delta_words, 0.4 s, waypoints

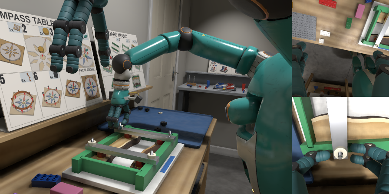R -82 283 840, 0 100 0, -37 0 -93, 34, tips 0 -26 129, 12 25 131, -12 25 131. L -93 19 393, 0 100 0, 20 0 98, 126, tips 0 75 145, 12 -74 147, -12 -74 147. Base. Camera 1218, 1 19 98, 100 -5 0

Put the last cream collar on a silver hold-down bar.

R right 2 up 31 away 3t500501500i500500500m500500500 L right 0 B500500500
